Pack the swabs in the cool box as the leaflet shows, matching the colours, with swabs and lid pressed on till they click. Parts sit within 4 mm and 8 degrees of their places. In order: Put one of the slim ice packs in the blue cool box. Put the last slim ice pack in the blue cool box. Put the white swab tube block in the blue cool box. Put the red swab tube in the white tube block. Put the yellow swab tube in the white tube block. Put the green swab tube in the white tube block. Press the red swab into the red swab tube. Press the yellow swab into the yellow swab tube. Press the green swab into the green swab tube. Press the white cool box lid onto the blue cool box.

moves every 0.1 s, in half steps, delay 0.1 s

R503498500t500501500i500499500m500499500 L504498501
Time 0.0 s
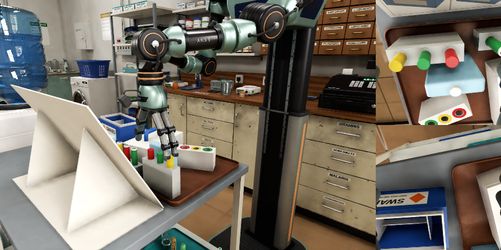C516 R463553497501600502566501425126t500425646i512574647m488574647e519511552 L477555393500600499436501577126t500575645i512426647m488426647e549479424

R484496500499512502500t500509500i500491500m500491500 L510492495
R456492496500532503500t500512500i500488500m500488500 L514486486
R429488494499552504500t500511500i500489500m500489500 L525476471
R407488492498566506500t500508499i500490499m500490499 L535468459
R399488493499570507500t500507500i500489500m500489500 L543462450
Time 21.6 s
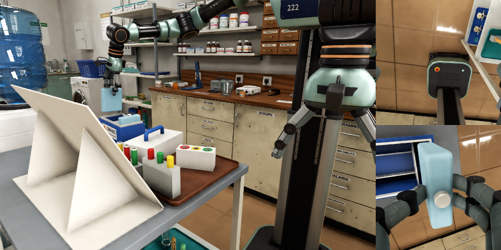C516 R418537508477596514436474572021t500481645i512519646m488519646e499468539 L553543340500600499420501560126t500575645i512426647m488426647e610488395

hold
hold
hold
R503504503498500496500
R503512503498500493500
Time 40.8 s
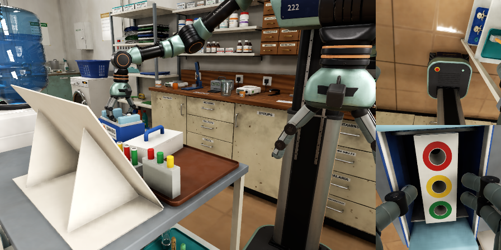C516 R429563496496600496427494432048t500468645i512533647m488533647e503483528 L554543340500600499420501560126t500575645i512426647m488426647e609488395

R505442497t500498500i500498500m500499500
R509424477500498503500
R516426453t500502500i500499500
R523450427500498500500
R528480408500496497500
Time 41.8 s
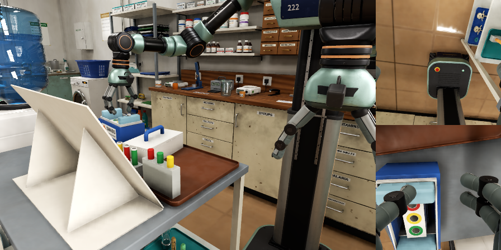C516 R438548467496600496430494429048t500467645i512532647m488532647e504489517 L553543340500600499420501560126t500575645i512426647m488426647e609488395

R535502401500496500500
R533502402501496498500
R533504402
R532504404500496500500
R531502405
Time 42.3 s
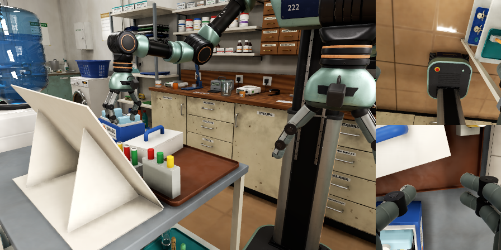C516 R447550441497600496432496427048t500467645i512532647m488532647e509495494 L554543340500600499420501560126t500575645i512426647m488426647e609488396

R532500404498496499500
R532502407498496499500
R526516433
R518530463
R510524488
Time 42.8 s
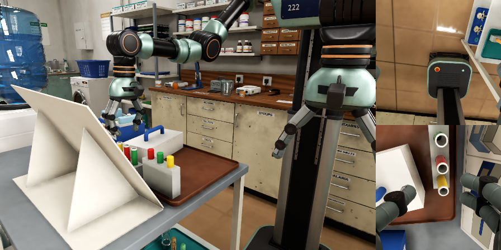C516 R454552417498600496434496425048t500467645i512532647m488532647e514492474 L554543340500600499420501560126t500575645i512426647m488426647e609488396

hold
hold
hold
hold
hold
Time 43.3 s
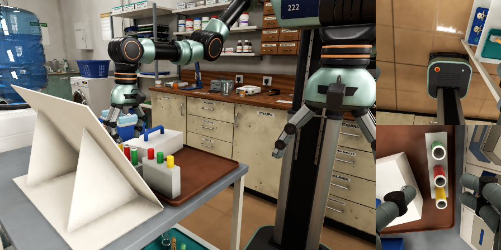C516 R455555416498600496434496425048t500467645i512532647m488532647e515492472 L554543340500600499420501560126t500575645i512426647m488426647e609488396

R503512500t500508500i500495500m500495500
R504528498500498500500t500510500
R504536498t500505500i500495500m500495500
R503532500t500505500i500495500m500495500
R504518501i500495500m500495500
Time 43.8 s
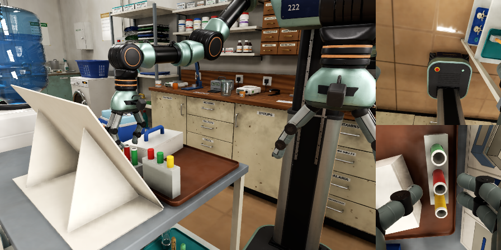C516 R455561415499600496435496424036t500474645i512527647m488528647e515491471 L554543340500600499420501560126t500575645i512426647m488426647e609488396

Rt500501500i500499500m500499500
Rt500504499i500497499m500497499
Rt500503500i500497500m500496500
Rt500504500i500496500m500495500
Rt500503501i500496501
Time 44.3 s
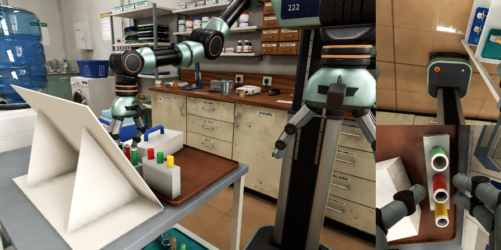C516 R455563415498600496435496424028t500478645i512523646m488523646e515491470 L554543340500600499420501560126t500575645i512426647m488426647e609488396

Rt500504500i500496500m500495500
Rt500504500i500495500m500495500
Rt500505500i500495500m500495500
Rt500504500i500495500m500495500
Rt500504500i500495500m500495500
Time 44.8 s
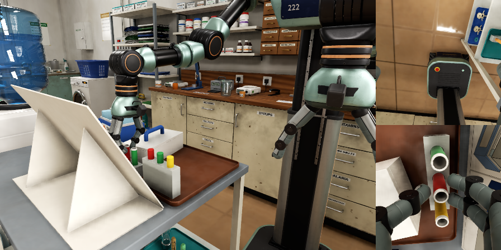C516 R455563415498600496435496424016t500484645i512517647m488516647e515491470 L554543340500600499420501560126t500575645i512426647m488426647e609488396

Rt500504500i500495500m500495500
Rt500502499i500498499m500498499
Rt500504498i500497498m500497498
hold
Rt500504499m500496499
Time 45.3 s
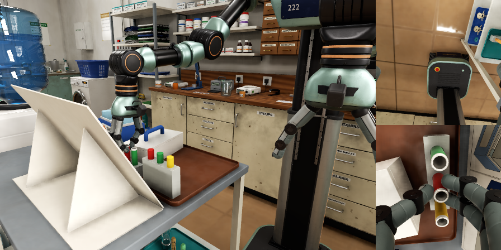C516 R455563415498600496435496424008t500487645i512511646m488513647e515491470 L554543340500600499420501560126t500575645i512426647m488426647e609488396

Rt500504499i500498500m500495499
Rt500505499
hold
Rm500494498
R502492501i500497499
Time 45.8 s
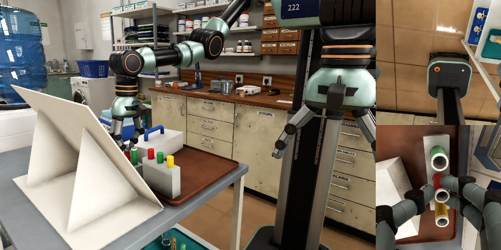C516 R455563415498600496435496424006t500489645i512510646m488513647e515491470 L554543340500600499420501560126t500575645i512426647m488426647e609488396

R502468501t500505498m500493498
R502438501
R503414503
R502398504
R494396513t500506497i500497499m500493497
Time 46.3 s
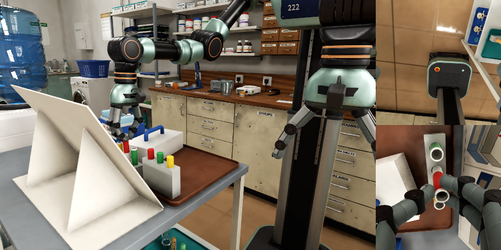C516 R455552415498600495435495424005t500489645i512509645m488512647e515492472 L554543340500600499420501560126t500575645i512426647m488426647e609488396

R484406525501502498500t500507497m500492497
R466432552i500496499
R451462574501504498500t500507497
R443484588t500506498i500497499
R445492592500504500500t500505498i500499499m500494497
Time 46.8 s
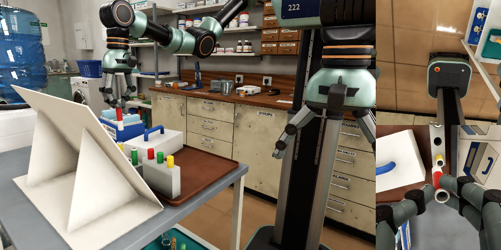C516 R448533425499600496434496425004t500489645i512509646m488512647e507489479 L554543340500600499420501560126t500575645i512426647m488426647e609488396

R452496590500506500500
R457494594502506501500m500494498
R469498595502504501500
R478498602500504500500
R492498608500504500500
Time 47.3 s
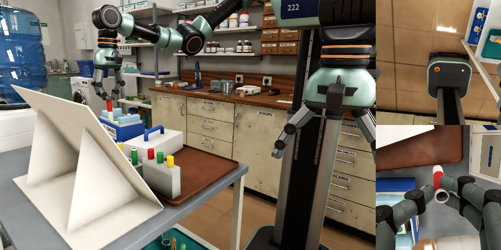C516 R435532449498600497431497428005t500489645i512509645m488512647e500485497 L554543340500600499420501560126t500575645i512426647m488426647e609488396

R501498613500504500500
R509498613500504500500
R513500608500504500500
R516514598500504500500
R517532582500504500500
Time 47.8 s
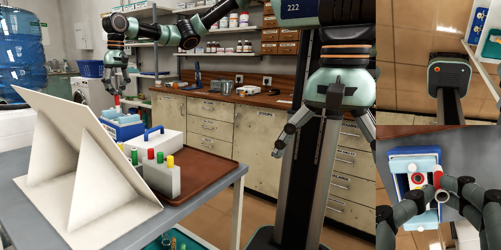C516 R434532478498600497428496431005t500489645i512509645m488512647e499478528 L553542340500600499420501560126t500575645i512426647m488426647e609488396

R513548553
R507550522
R506534505
hold
R503498503
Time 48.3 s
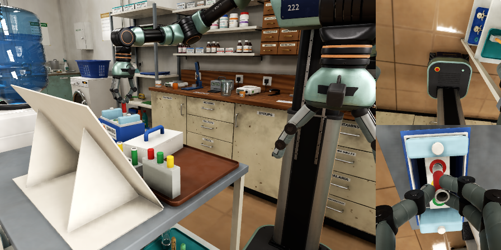C516 R435543489498600497427496432005t500489645i512509645m488512647e501474537 L554543340500600499420501560126t500575645i512426647m488426647e609488395

hold
R503498503
R503506503502500504500
R503516503502500507500
R503518503
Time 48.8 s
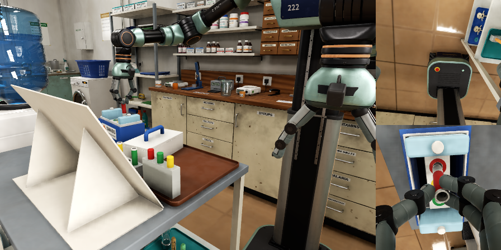C516 R435544490497600497427496432005t500489645i512509645m488512647e501475537 L554543340500600499420501560126t500575645i512426647m488426647e609488395

R503516503500500503500
R503512503
R504510501
hold
hold
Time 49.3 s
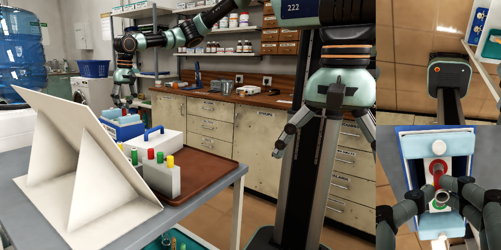C516 R435549490495600498427495432005t500489645i512509645m488512647e503477537 L554543340500600499420501560126t500575645i512426647m488426647e609488395

hold
R503512500
R503530500
R503544497
R504546495
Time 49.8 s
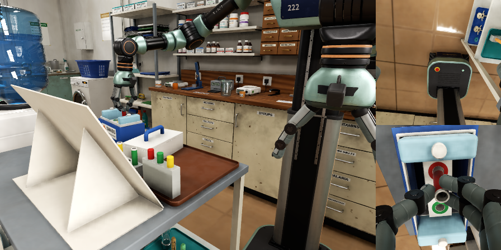C516 R435552490495600498427495432005t500489645i512509645m488512647e504480535 L554543340500600499420501560126t500575645i512426647m488426647e609488395

R505536497
R504524501t500503499i500499500m500495498
R503510503t500501500m500498500
Rt500499500i500501500m500501500
Rt500498500i500502500m500502500
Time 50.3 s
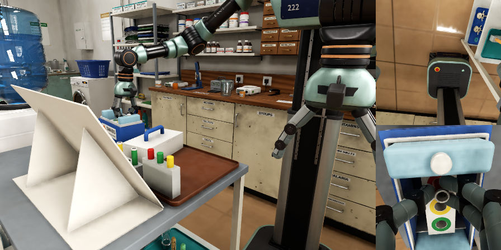C516 R435561489495600498427495432005t500488645i512509645m488512647e506485530 L554543340500600499420501560126t500575645i512426647m488426647e609488395

R503498500t500497500i500504500m500504500
Rt500496500i500505500m500505500
Rt500492500i500510501m500508500
Rt500493500m500505499
hold
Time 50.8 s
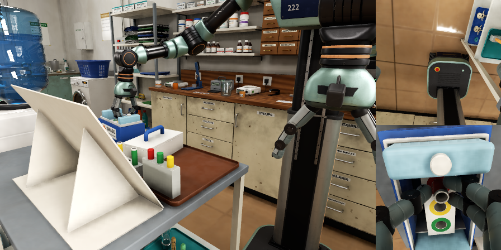C516 R435561489495600498427495432016t500484645i512514645m488518647e506485530 L554543340500600499420501560126t500575645i512426647m488426647e609488395

Rm500501500
Rt500499500
hold
hold
R503468500
R504438493t500495500i500505500m500504500
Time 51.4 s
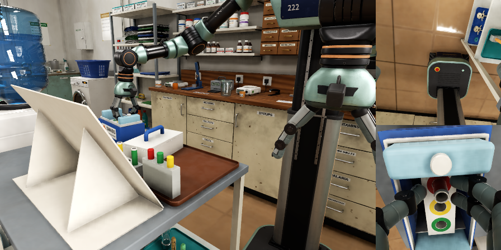C516 R435561489495600498427495432025t500478645i512520646m488521647e506485530 L554543340500600499420501560126t500575645i512426647m488426647e609488395

R509428468t500489500i500512500m500511500
R515442439498498499500
R519466413498496499500
R520488399500494497500t500497500
R521502392
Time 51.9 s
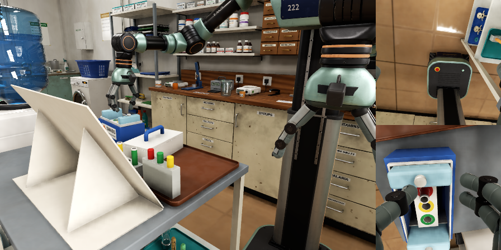C516 R438548475495600497428495431047t500468645i512532646m488532647e504484528 L554542340500600499420501560126t500575645i512426647m488426647e609488395

R520504391500496500500
R521504395500494500500
R523504396498494499500
R523506399498496499500
R523506393498496499500
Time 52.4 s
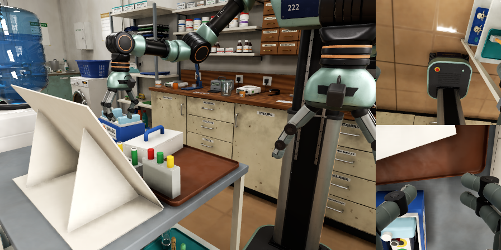C516 R443550447497600497431496427048t500467645i512532646m488532647e507493502 L554543340500600499420501560126t500575645i512426647m488426647e609488396

R521504392500494500500
R519502398500494500500
R515516426
R511528457
R507522482
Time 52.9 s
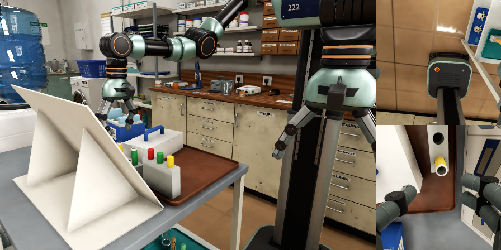C516 R447554423499600497434497425048t500467645i512532646m488532647e510490477 L554543340500600499420501560126t500575645i512426647m488426647e609488396

hold
hold
hold
R506514502498498499500t500504500i500496500m500495500
R509530502t500505500i500490500m500494500
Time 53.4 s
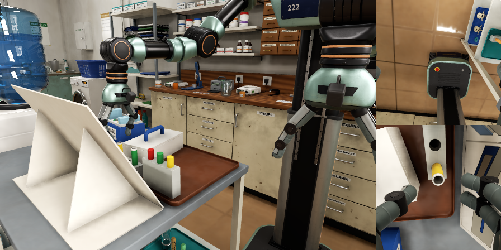C516 R447556421498600496434496425048t500467645i512532646m488532647e510489474 L554543340500600499420501560126t500575645i512426647m488426647e609488396

R507534501t500505500
R506528500t500505500i500496500m500494500
R504516501t500505500i500497500m500495500
Rt500502500i500499500m500498500
Rt500505499i500495500m500496499
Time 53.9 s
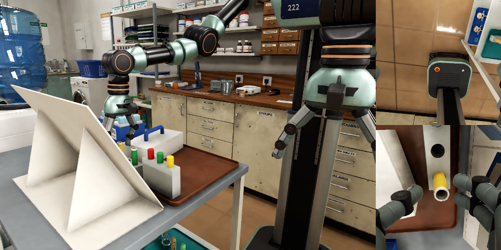C516 R448563421499600496435496424032t500475645i512524646m488524647e510488472 L554543340500600499420501560126t500575645i512426647m488426647e609488396

Rt500502499i500499500m500498499
R503498503t500505499i500498500m500495499
Rt500503500i500496500m500496500
Rt500503501
Rt500503501i500496500m500496501
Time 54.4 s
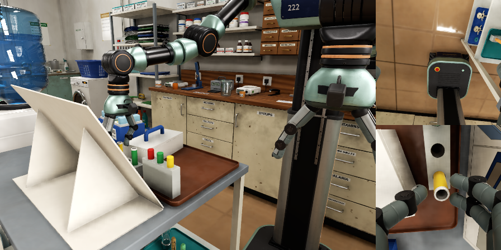C516 R448564421499600496435496424023t500480645i512520646m488519646e510488472 L554543340500600499420501560126t500575645i512426647m488426647e609488396

Rt500503500i500496500m500496500
Rt500505500i500496500m500495500
Rt500505500i500496500m500495500
Ri500496500m500495500
Rt500504500i500496500m500496500
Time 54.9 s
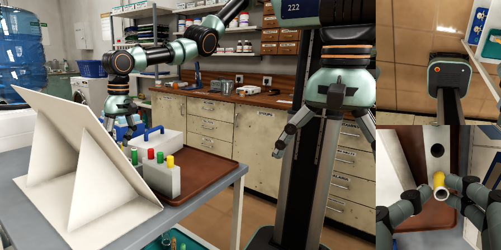C516 R448564421499600496435496424011t500485645i512514646m488513647e510488472 L554543340500600499420501560126t500575645i512426647m488426647e609488396

Rt500502499i500499499m500498499
R504496501t500505498i500497499m500497499
Rt500508497i500495498m500495498
Ri500494498m500495498
Ri500493498m500495498
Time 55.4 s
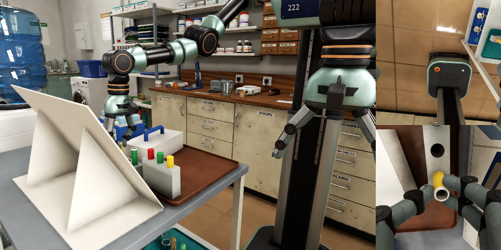C516 R448563421499600496435496424006t500489645i512512646m488510646e510488472 L554543340500600499420501560126t500575645i512426647m488426647e609488396

Rm500495498
hold
hold
R503466503t500507497
R503432503
R502406504
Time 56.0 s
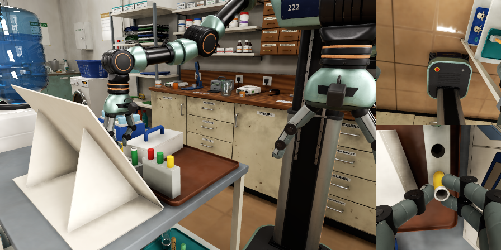C516 R448561421499600496435496424005t500489645i512512646m488509646e510489473 L554543340500600499420501560126t500575645i512426647m488426647e609488396

R502396510
R498404530500502500500
R490424558
R483452582500504500500
R477476601
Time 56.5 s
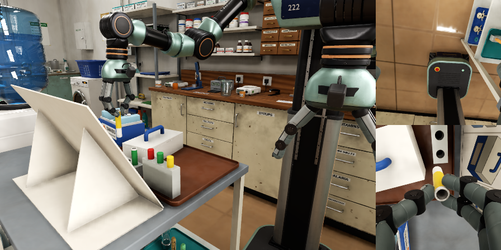C516 R447538427498600496434495425005t500489645i512512646m488509646e508490482 L554543340500600499420501560126t500575645i512426647m488426647e609488396

R476490608501504498500
R476492608501506498500
R476492608500506500500i500492497m500496499
R476494608500504500500
R477492607500504500500
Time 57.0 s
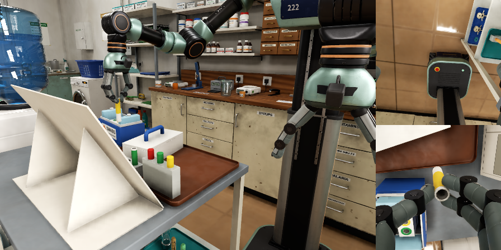C516 R440535455498600496431496428005t500489645i512512646m488509646e502488508 L553543340500600499420501560126t500575645i512426647m488426647e609488396

R479490605500504500500
R479488605500504500500
R477492604500506500500
R477508598
R479528590500504500500
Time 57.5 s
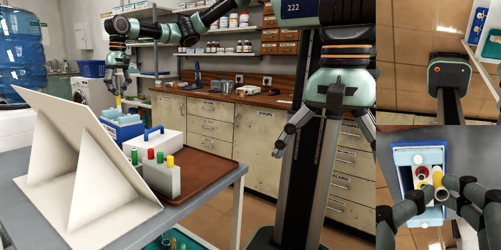C516 R432533483498600496428496431004t500489645i512512646m488509646e498475532 L554543340500600499420501560126t500575645i512426647m488426647e609488395

R491544560
R499550528
R505534510
hold
hold
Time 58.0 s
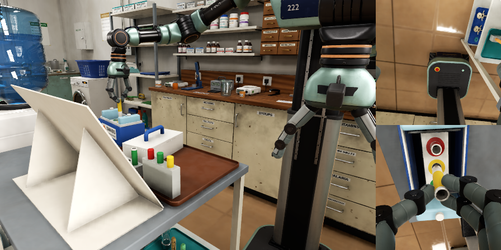C516 R429543496498600496427496432004t500489645i512512646m488509646e500473537 L554543340500600499420501560126t500575645i512426647m488426647e610488395

hold
hold
hold
R503508503497500500500
R502516507494500500500
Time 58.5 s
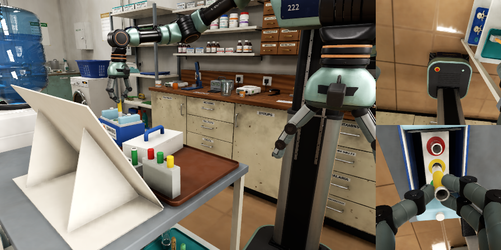C516 R429543496498600496427496432004t500489645i512512646m488509646e500473537 L554543340500600499420501560126t500575645i512426647m488426647e609488395

R505518507
R505514504
R506512500
R504508498
R503504500
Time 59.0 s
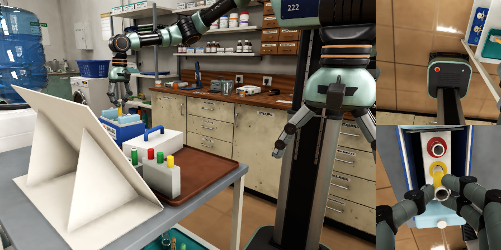C516 R429548497498600494427494432004t500489645i512512646m488509646e501474536 L554543340500600499420501560126t500575645i512426647m488426647e609488395

hold
hold
R504496501
R504498501
R504512501
R504530501
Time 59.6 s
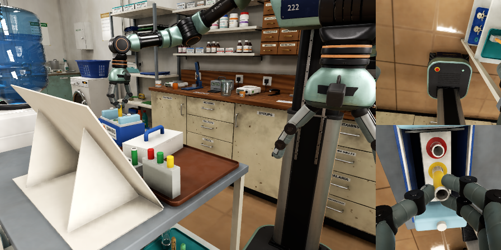C516 R429549497498600494427494432004t500489645i512512646m488509646e501475536 L554543340500600499420501560126t500575645i512426647m488426647e609488395

R502540501
R503542500
R503536500
R503524500t500505498i500494497m500498499
R506510500t500502499i500498499m500499499
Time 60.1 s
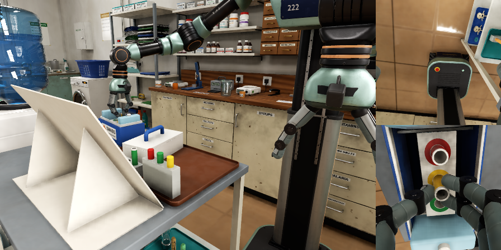C516 R429560497498600494427494432004t500489645i512512646m488509646e502481530 L553543340500600499420501560126t500575645i512426647m488426647e609488395

Rt500499500i500501500m500501500
Rt500498500i500502500m500502500
Rt500497500i500503500m500504500
Rt500496500i500504500m500505500
Rt500492500i500509500m500511500
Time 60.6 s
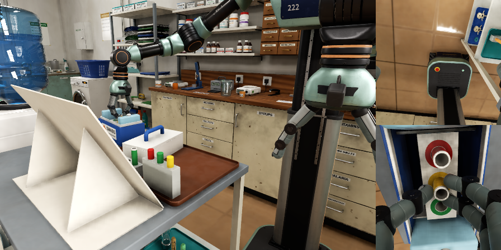C516 R429561497498600494427494432010t500486645i512514646m488512646e502482529 L554543340500600499420501560126t500575645i512426647m488426647e609488395

Ri500506500m500509500
hold
Rm500502501
Rt500499501
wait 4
R504468501
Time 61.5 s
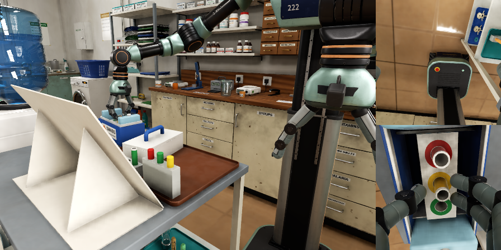C516 R429561497498600494427494432025t500478646i512521646m488521647e502482529 L554543340500600499420501560126t500575645i512426647m488426647e609488395

R507440495t500496500i500504500m500504500
R516430469t500489500i500511500m500511500
R528442437500498500500
R534466414
R537490401501496498500
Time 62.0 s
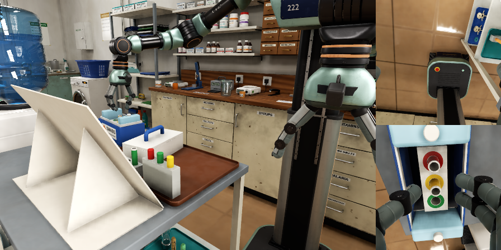C516 R432549490497600494427494432041t500470646i512528646m488528647e501478533 L554542340500600499420501560126t500575645i512426647m488426647e609488395

R538504396501496498500
R539504399500496500500
R542502402500496500500
R542500402
R540500400502496501500
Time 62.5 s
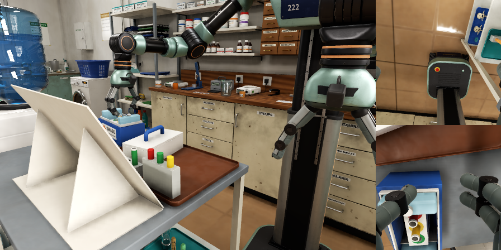C516 R441549464498600495429495429047t500467646i512532646m488532647e505490517 L553543340500600499420501560126t500575645i512426647m488426647e609488395

R540500397
R539500402500496500500
R539500402500496500500
R539502402
R539502399502496501500
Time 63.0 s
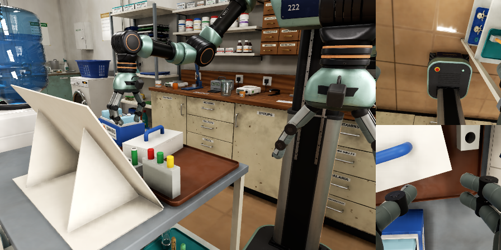C516 R451550437499600495432496427047t500467646i512532646m488532647e512496494 L554543340500600499420501560126t500575645i512426647m488426647e609488396

R541502396
R539506402500496500500
R530518428
R518530457
R509522484
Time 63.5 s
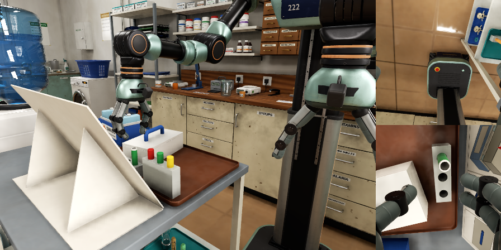C516 R461552412499600496434496425047t500467646i512532646m488532647e518494471 L554543340500600499420501560126t500575645i512426647m488426647e609488396

hold
hold
hold
hold
hold
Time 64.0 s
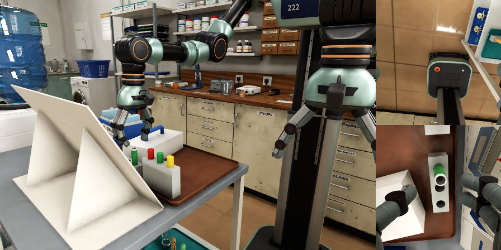C516 R461556410499600496434496425047t500467646i512532646m488532647e518493469 L554543340500600499420501560126t500575645i512426647m488426647e609488396

R501514498500498500500t500506500i500495500m500495500
R501530496
R504534495m500495500
R503530500t500506500i500495500m500494500
R503520503i500496500m500494500
